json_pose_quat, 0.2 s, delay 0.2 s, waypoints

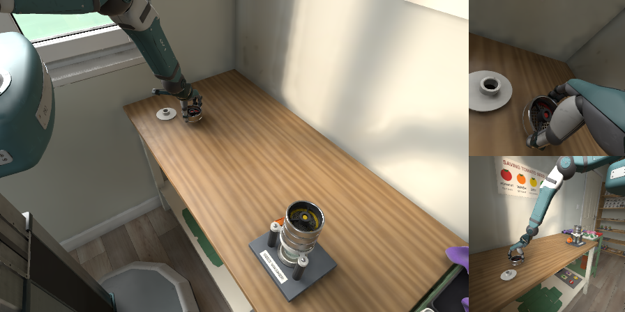R 496 447 34, 0 0 -100, 72 70 0, 75, tips 16 2 124, 21 91 125, 4 92 125. Camera 259 -436 718, 30 62 -72, 90 -43 0
{"arm": {"position": [0.496, 0.447, 0.034], "rotation": [0.001, -0.390, -0.921, 0.001], "gripper": 0.075, "thumb": [0.016, 0.002, 0.124], "index": [0.021, 0.091, 0.125], "middle": [0.004, 0.092, 0.125]}}

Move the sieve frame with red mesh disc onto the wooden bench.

{"arm": {"position": [0.496, 0.447, 0.032], "rotation": [0.001, -0.390, -0.921, 0.000], "gripper": 0.060, "thumb": [0.017, 0.026, 0.123], "index": [0.020, 0.076, 0.125], "middle": [0.005, 0.083, 0.124]}}
